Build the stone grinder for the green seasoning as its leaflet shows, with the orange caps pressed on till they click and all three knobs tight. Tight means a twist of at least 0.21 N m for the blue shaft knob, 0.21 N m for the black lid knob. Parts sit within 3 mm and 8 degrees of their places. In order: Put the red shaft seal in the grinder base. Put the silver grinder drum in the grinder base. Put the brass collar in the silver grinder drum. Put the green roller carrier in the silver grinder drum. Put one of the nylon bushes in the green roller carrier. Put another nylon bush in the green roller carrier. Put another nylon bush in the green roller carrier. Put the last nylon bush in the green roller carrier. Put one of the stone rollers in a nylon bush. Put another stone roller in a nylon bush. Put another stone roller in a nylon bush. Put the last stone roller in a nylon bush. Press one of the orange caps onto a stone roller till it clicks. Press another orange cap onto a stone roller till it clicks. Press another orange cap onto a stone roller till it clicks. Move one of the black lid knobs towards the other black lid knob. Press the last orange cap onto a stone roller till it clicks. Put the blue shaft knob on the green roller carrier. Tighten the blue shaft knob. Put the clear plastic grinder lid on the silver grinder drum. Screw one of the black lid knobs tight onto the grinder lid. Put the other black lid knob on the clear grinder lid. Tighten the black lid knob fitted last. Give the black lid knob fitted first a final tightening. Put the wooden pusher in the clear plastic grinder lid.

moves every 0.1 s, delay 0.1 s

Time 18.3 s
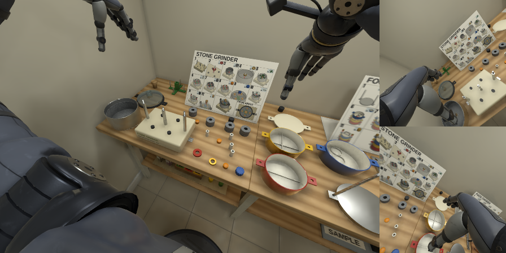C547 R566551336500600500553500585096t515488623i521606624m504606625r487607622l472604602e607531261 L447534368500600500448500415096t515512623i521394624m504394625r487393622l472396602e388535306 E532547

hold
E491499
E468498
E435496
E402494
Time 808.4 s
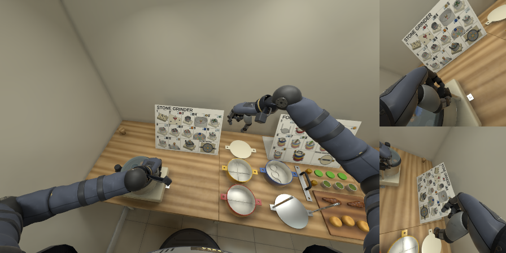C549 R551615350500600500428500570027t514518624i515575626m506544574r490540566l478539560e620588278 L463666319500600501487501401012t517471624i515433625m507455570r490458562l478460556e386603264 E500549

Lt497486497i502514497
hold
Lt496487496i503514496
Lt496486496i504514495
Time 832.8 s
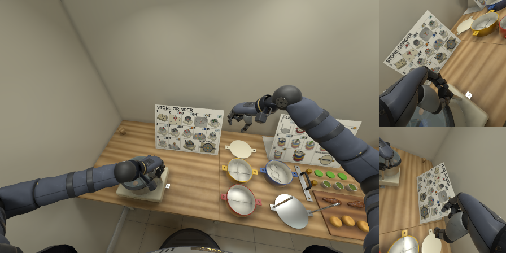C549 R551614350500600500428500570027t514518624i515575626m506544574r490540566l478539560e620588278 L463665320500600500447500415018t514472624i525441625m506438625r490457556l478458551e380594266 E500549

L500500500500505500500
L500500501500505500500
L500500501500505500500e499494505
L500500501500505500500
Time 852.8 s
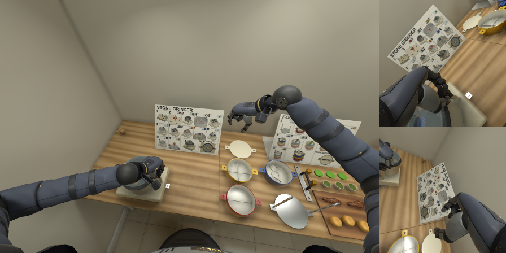C549 R551614350500600500428500570027t514518624i515575626m506544574r490540566l478539560e619588278 L463665319500600500455500411018t515471624i524440625m505436625r490457556l478458551e381596266 E500549

L499500502500505500500
L499500502500505500500
L499500502500505500500
L499500502500504500500
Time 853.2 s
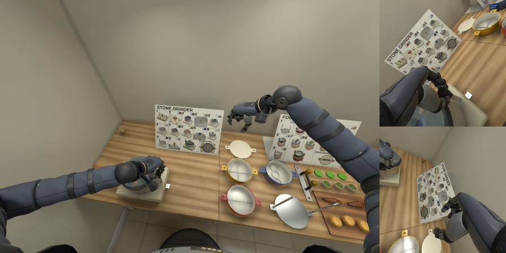C549 R551614350500600500428500570027t514518624i515575626m506544574r490540566l478539560e620588278 L463665319500600500449500414017t515471624i524440625m505436625r490457556l478458551e380594266 E500549

L499500503500504500500
L499500503500505500500
L499500503500505501500
L499500503500505500500t499466485i498514494m500518491
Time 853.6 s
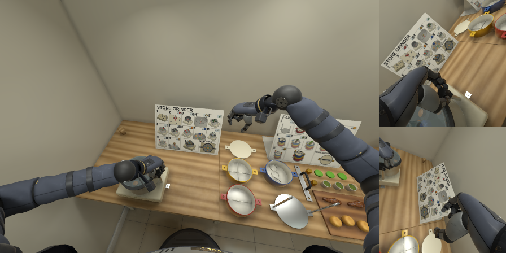C549 R551614350500600500428500570027t514518624i515575626m506544574r490540566l478539560e620588278 L463665319500600500443500418018t515471624i524440625m505436625r490457556l478458551e380593267 E500549

L499500503500505500500
L499499503501505500500
L499499503501504500500
L499500503500504500500
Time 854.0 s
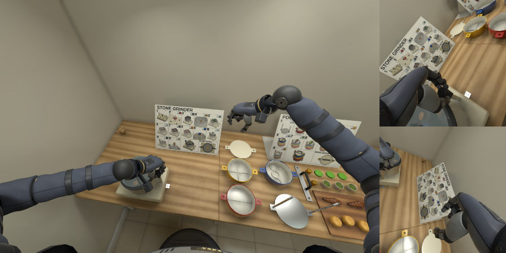C549 R551614350500600500428500570027t514518624i515575626m506544574r490540566l478539560e620588278 L463665319500600500437500422017t515471624i524441624m505436625r490457556l478458551e379591268 E500549

L499499503500505500500
L499499503500505500500
L499499503501505500500
hold
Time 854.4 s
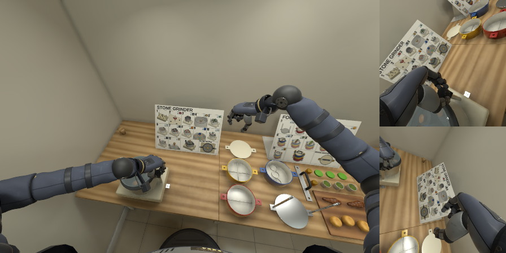C549 R551614350500600500428500570027t514518624i515575626m506544574r490540566l478539560e620588278 L463665319500600499432500426017t515471624i524441624m505436625r490457556l478458551e379590269 E500549

L499499503500502500500
L499499503500501500500
hold
L500500501500500500500
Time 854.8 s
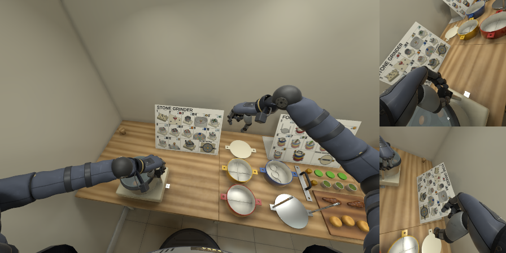C549 R551614350500600500428500570027t514518624i515575626m506544574r490540566l478539560e619588278 L463665319500600500430500428017t514471624i524441624m505436625r490457556l478458551e378589269 E500549

Li497512495
hold
hold
hold
L500500500
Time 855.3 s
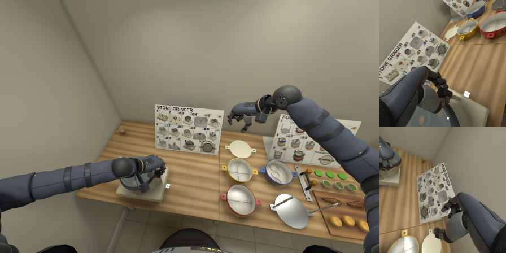C549 R551614350500600500428500570027t514518624i515575626m506544574r490540566l478539560e620588278 L463665319500600499430500428017t513471624i524441624m505436625r490457556l478458551e379589269 E500549

hold
hold
hold
L500500500
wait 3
Lt502474490i498509497m500515493
Lt500491498i499503499m500505498
Lt500501500i500499500m500499500
Lt500502500i500498500m500498500
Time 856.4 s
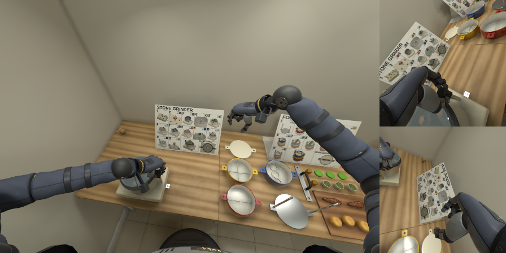C549 R551614350500600500428500570027t514518624i515575626m506544574r490540566l478539560e620588278 L463665319500600500430500428020t513472624i524440625m505434625r490457556l478458551e378589269 E500549

Lt500503500i500497500m500497500
Lt500503500i500496500m500496500
Lt501508500i500490500m500492500r500500503l501502502
Lt502506500i500491500m501495500r500501504l500501503
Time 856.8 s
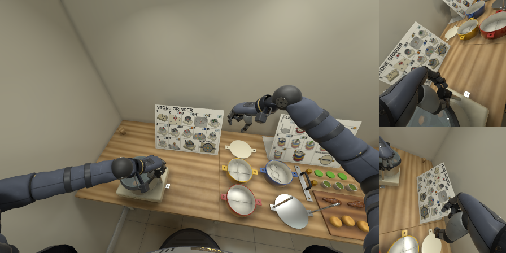C549 R551614350500600500428500570027t514518624i515575626m506544574r490540566l478539560e620588278 L463665319500600500430500428027t513475624i524436625m505431625r490457556l478458551e378589269 E500549

Lt502503500i500493500r500502507l500502506
Lr500501504
Li500499501r499499503l500500503
Lr500500502l500500502
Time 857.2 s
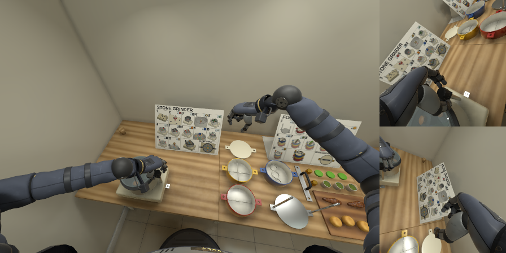C549 R551614350500600500428500570027t514518624i515575626m506544574r490540566l478539560e620588278 L463665319500600500430500428038t515480624i524427625m506426625r490459563l478461557e378589269 E500549

L500500500500499500500r500501503
L500500502500492500500
L499500504500485500500l501500501
L499500503500482500500
L500499501501482500500
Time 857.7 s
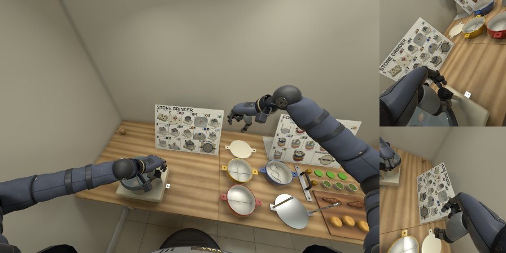C549 R551615350500600500428500570027t514518624i515575626m506544574r490540566l478539560e620588278 L463665320500600499439500421038t515480624i524427626m506426625r490460566l478461559e379591267 E500549

L500499500501481501500
L500500500500481501500
L501500500500482500500
L500500500500482500500
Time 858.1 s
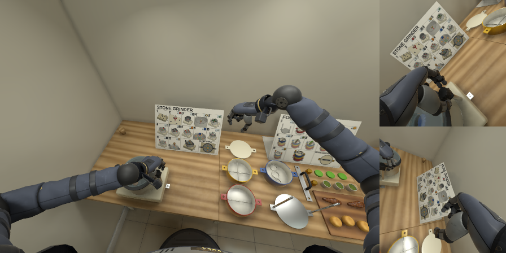C549 R551614350500600500428500570027t514518624i515575626m506544574r490540566l478539560e620588278 L463665320500600500464500407038t515480624i524427626m506426625r490460566l479461559e382598265 E500549

L500500500500482500500
L500500500500482500500e511513501
L500500500500482501500e513513503
L501500500500483501500e513513502
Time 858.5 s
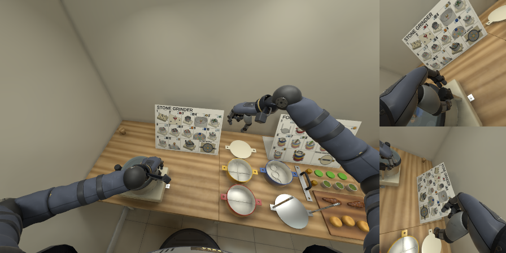C549 R551614350500600500428500570027t514518624i515575626m506544574r490540566l478539560e620588278 L463665320500600500494500400038t515480624i524427626m506426625r490460566l479461559e388605264 E500549

L501500500500489500500
hold
hold
Lt500496500i500506500m500504500
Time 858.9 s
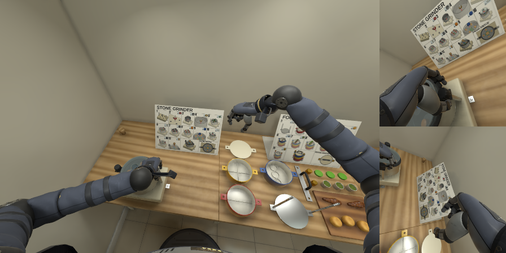C549 R551615350500600500428500570027t514518624i515575626m506544574r490540566l478539560e619588278 L463665320500600500507500400038t515480624i524427626m506426625r490460566l479461559e390608264 E500549

Lm500505500
L500500500t500496500i500507499m500505500
Lt500496500i500507499m500505500
Li500506500m500505500
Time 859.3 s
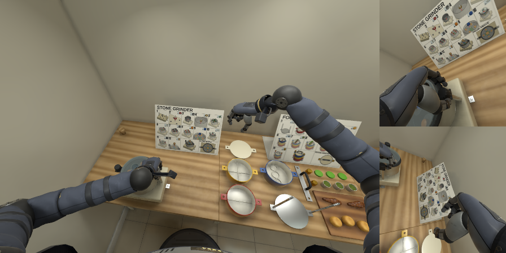C549 R551615350500600500428500570027t514518624i515575626m506544574r490540566l478539560e620588278 L463665320500600500507500400029t515476624i524433626m506431625r490460566l479461559e390608264 E500549

Lt500501500m500505500
Li500504500m500505500
Lt500499500i500502500m500501500
Lt501485497i499506498m500506497r500500499l500500499
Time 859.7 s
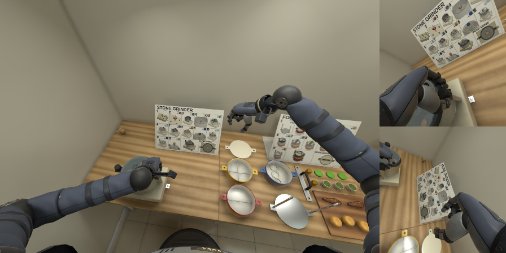C549 R551615350500600500428500570027t514518624i515575626m506544574r490540566l478539560e620588278 L463665320500600500507500400023t515476624i524440626m506436626r490460566l479461559e390608264 E500549

Lt502472491i497512495m500512494r500500497l500500497
Lt504464485i497517492m499517491
Lt504466486r500500497l501500497
Lt504466486i497518493m499517492r500500497
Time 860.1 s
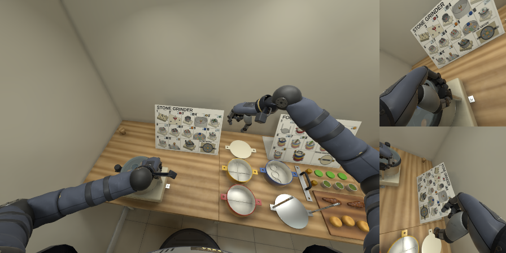C549 R551615350500600500428500570027t514518624i515575626m506544574r490540566l478539560e620588278 L463665320500600500507500400018t515472624i524441625m506437625r490460563l479461557e390608264 E500549

Ll500500498
Lr500500497l500500498
hold
Lt504466486r500499497l500499498
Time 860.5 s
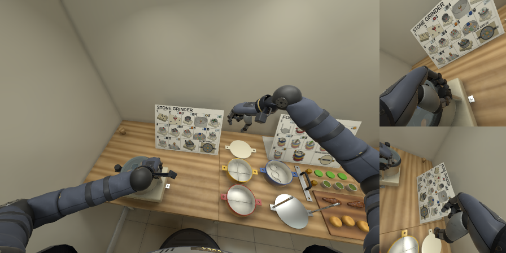C549 R551615350500600500428500570027t514518624i515575626m506544574r490540566l478539560e620588278 L463665320500600500507500400017t515472624i525442625m505437625r490460560l479460554e390608264 E500549

hold
hold
L499500500500503500500r500499498l500499499
L499500500500506500500
L500500500500507501500
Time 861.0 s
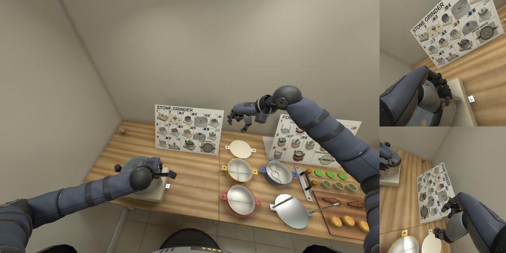C549 R551615350500600500428500570027t514518624i515575626m506544574r490540566l478539560e619588278 L463665320500600500504500400017t516472624i525442625m505437625r490459557l478459552e389607264 E500549

L500500500500508500500r499499499l500499499
L500500500500508500500
L500500500500507500500
L500500500500507500500t501469488i495514494m500515494r500499500
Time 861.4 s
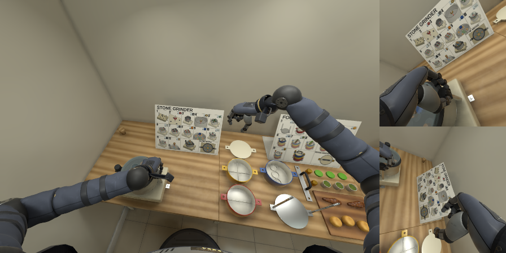C549 R551615350500600500428500570027t514518624i515575626m506544574r490540566l478539560e620588278 L463665320500600500493500400017t517472624i525443625m505438625r490458556l478458551e387605264 E500549

L500500500500508500500t499476492i496511496m501512496
L499500500500508500500t499474491i497512495m501513495
L499500500500507500500t499471489i497514494m500514494
L499500500500507500500t500467486i497516493m499516492
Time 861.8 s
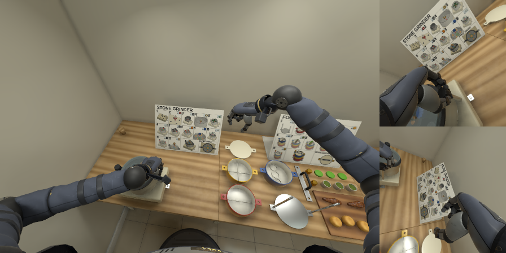C549 R551615350500600500428500570027t514518624i515575626m506544574r490540566l478539560e619588278 L463665320500600500483500401017t517472624i524442625m506438625r490457556l478458551e385603264 E500549

L499500500500508500500t500466485i497517493
L499500500500508500500
L499500500500507500500t499466486i496516493m501516492
L499500500500507500500
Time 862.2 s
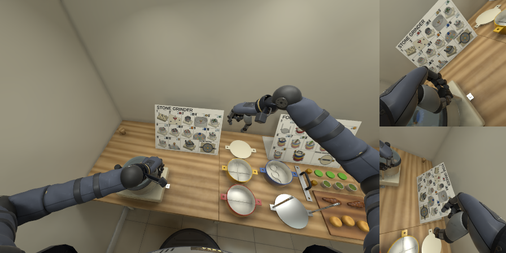C549 R551615350500600500428500570027t514518624i515575626m506544574r490540566l478539560e619588278 L463665320500600500472500404016t518471624i525443625m505438625r490457556l478458551e383600264 E500549

L499500500500508500500
L499500500500508500500
L499500500500507500500
L499500500500507500500
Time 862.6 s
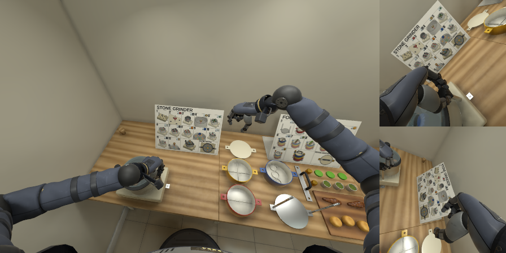C549 R551615350500600500428500570027t514518624i515575626m506544574r490540566l478539560e619588278 L463665320500600500461500408016t517472624i524443625m507438625r490457556l478458551e382598264 E500549

L499500501500507500500t498466485
L499500501500508500500
L499500501500508500500
L499500501500507500500
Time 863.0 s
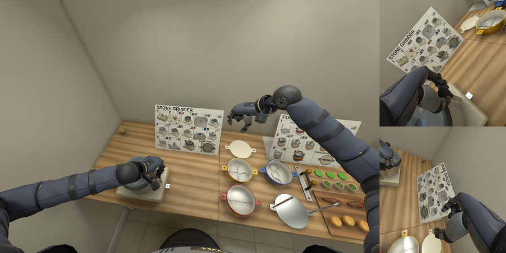C549 R551615350500600500428500570027t514518624i515575626m506544574r490540566l478539560e619588278 L463665320500600500450500413016t517472624i524443625m507438625r490457556l478458551e380595265 E500549

L499500501500507500500
L499500501500508500500
L499500501500508500500
L499500501500507500500e498491506
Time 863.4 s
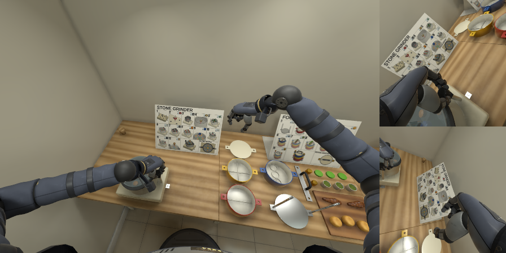C549 R551615350500600500428500570027t514518624i515575626m506544574r490540566l478539560e620588278 L463665320500600500442500418016t517472624i524443625m507437625r490457556l478458551e380593266 E500549

L499500501500507500500
L499500501500508500500
L499500501500507500500
L500500502500504500500
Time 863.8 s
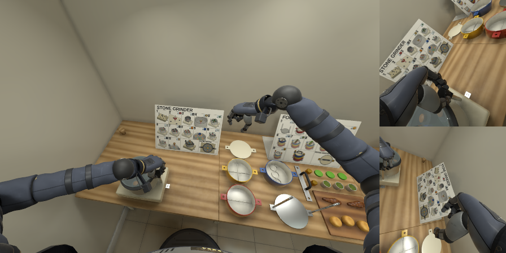C549 R551615350500600500428500570027t514518624i515575626m506544574r490540566l478539560e619588278 L463665319500600500434500425016t517472624i524443625m507437625r490457556l478458551e379590268 E500549

L500500502500502500500
hold
hold
Lt498474491i497511496m499513495
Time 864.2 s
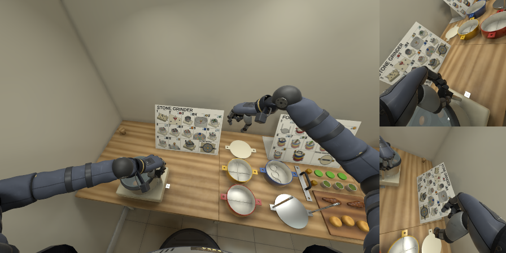C549 R551615350500600500428500570027t514518624i515575626m506544574r490540566l478539560e620588278 L463665320500600500431500428017t517472624i524443625m507437625r490457556l478458551e379589269 E500549

Lt499491498i499504499m500504499
Lt500501500i500499500m500499500
Lt500502500i500498500m500498500
L499500501t500502500i500497500m500497500
Lt499503500i500496500m500496500
Lt498508500i501486500m500491500r500502504l501502503
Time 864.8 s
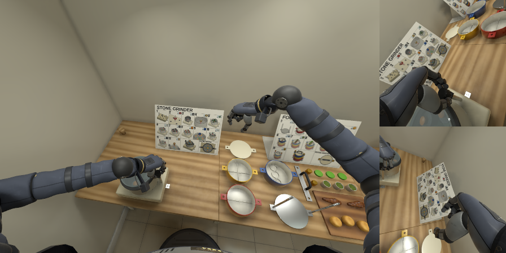C549 R551615350500600500428500570027t514518624i515575626m506544574r490540566l478539560e620588278 L463665320500600500431500428025t517476624i524439625m507434625r490457556l478458551e379589269 E500549

Lt498507500i499485500r500501504l501503504
Lt499502500i499491500r500502507l500501504
Li499498500m499499500r500500504l500501502
Li500501500r500500503l500500502
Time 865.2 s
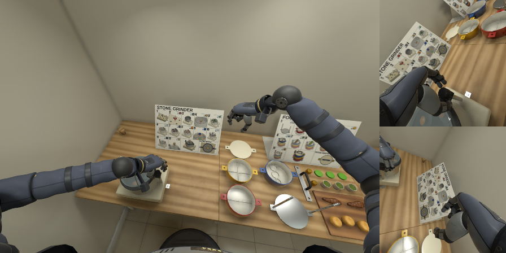C549 R551615350500600500428500570027t514518624i515575626m506544574r490540566l478539560e620588278 L463665320500600500431500428040t516481624i524426625m507426625r490459563l478460555e379589269 E500549

Lr500500502
L500500500500499500500r500500502l500500502
L501500500500492500500r500500502
L501500500500485500500l500500502
L500500500500482500500r500501501
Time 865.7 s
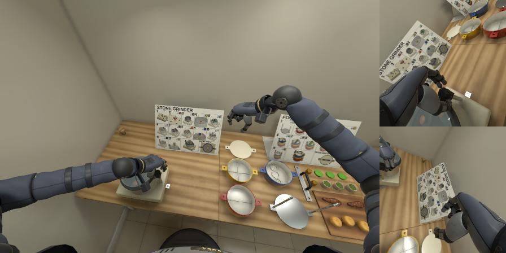C549 R551615350500600500428500570027t514518624i515575626m506544574r490540566l478539560e620588278 L463665320500600500437500423039t516480624i524426625m506427625r490459565l478460558e380592267 E500549

L500500500500482500500
L500500500500482500500l501501501
L500500501500481500500
L500500500500481500500
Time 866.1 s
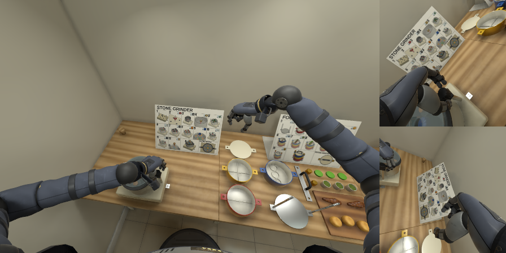C549 R551615350500600500428500570027t514518624i515575626m506544574r490540566l478539560e620588278 L463665320500600500460500408039t516480624i524426625m506427625r490460566l479461559e382598264 E500549

L500500500500482501500
L500500500500482501500e510513501
L501500500500482500500
L500500500500482500500
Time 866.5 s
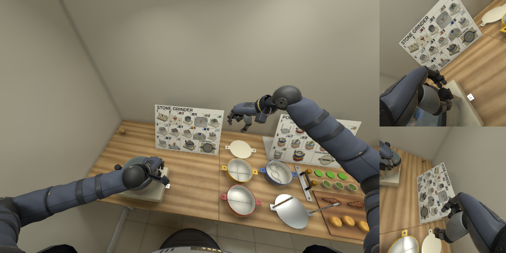C549 R551615350500600500428500570027t514518624i515575626m506544574r490540566l478539560e620588278 L463665320500600500487500401039t516480624i524426625m506427625r490460566l479461559e387604264 E500549

L500499500500483500500
L500500500500490501500
hold
L500500500
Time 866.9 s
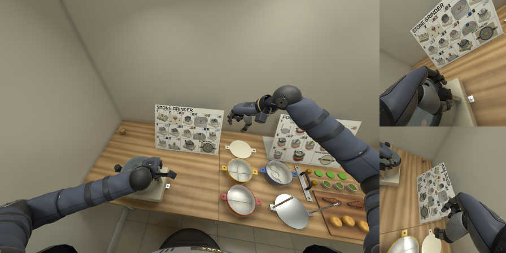C549 R551615350500600500428500570027t514518624i515575626m506544574r490540566l478539560e620588278 L463665320500600500507500400039t516480624i524426625m506427625r490460566l479461559e390608264 E500549

L500500500500500500500
Lt499496500i500504500m500505500
Lt499495500i500505500
Lt500495500i500505500m500505500
Lt500495500i500505500m500505500
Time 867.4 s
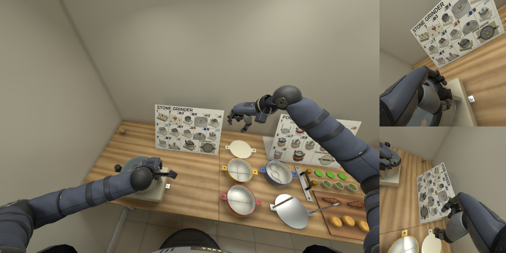C549 R551615350500600500428500570027t514518624i515575626m506544574r490540566l478539560e620588278 L463665320500600500507500400032t515477624i524430625m506430626r490460566l479461559e390608264 E500549

Lt500496500i500505500m500505500
Lt500501500i500505500m500505500
Lt500501500i500505500m500501500
Li500505500
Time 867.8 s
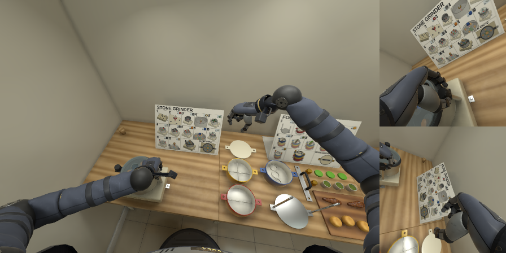C549 R551615350500600500428500570027t514518624i515575626m506544574r490540566l478539560e620588278 L463665320500600500507500400024t515475625i524437625m506435626r490460566l479461559e390608264 E500549

Li500505500
Li500505500
Lt501491498i499503499m500504498
Lt502480495i498508497m500510496r500500497l500499498
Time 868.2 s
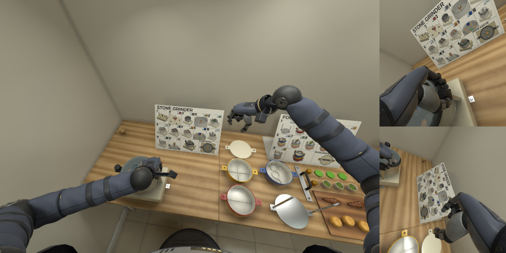C549 R551615350500600500428500570027t514518624i515575626m506544574r490540566l478539560e620588278 L463665320500600500507500400022t515475625i524441626m506435626r490460566l479461559e390608264 E500549

Lt502478494i498510496m500511496l501500497
Lt502476492i498512495m500512495r500500497l501500497
Lt501475492m499513495r500500497l501500497
Lt501474490i497513494m499513494r500500497
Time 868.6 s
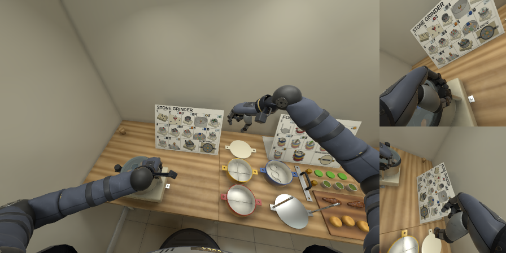C549 R551615350500600500428500570027t514518624i515575626m506544574r490540566l478539560e620588278 L463665320500600500507500400018t516472624i524441625m507436625r490460563l479461556e390608264 E500549

Lt501470488i497514494m499515493r500500497l500500498
Lt501472490i497513495m500514494r500500497l500500498
Lt500476492i498511496m500512495l500500498
Lt501475491i497512495m500513494r500499498l500499498
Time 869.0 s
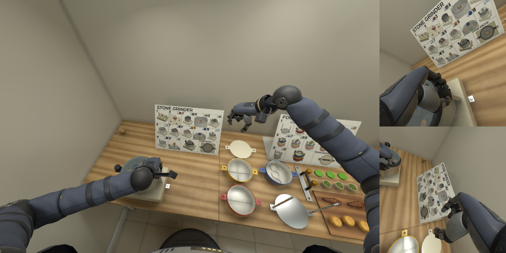C549 R551615350500600500428500570027t514518624i515575626m506544574r490540566l478539560e619588278 L463665320500600500507500400018t516472624i524441625m506437625r490460559l479461553e390608264 E500549

Lt501471488i497514494m499515493
L500499500500502500500t502466485i497517493m499517492r500499499l500499499
L499499500500505500500r499499499l500499499
L499499500500507500500t501470488i497515494m500516493
L499499500500507500500t501467486m500518492r500499499l500499499
